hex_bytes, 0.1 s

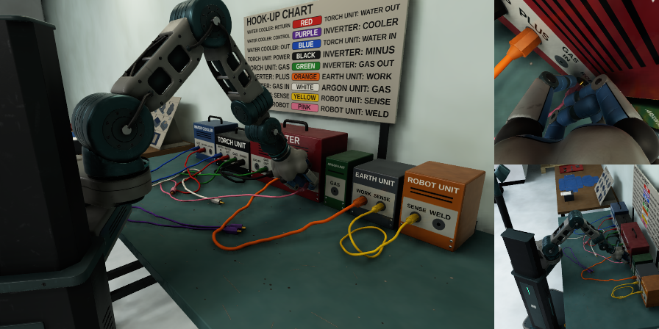R 170 335 914, 51 73 45, 65 0 -76, 11, tips 0 -13 158, -13 0 129, 0 17 158, 23 0 97. Base. Camera 391, -1 28 96, 100 2 0

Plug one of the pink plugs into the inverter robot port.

80A801800800800800FFF800800800800800800800800800800800800800800800
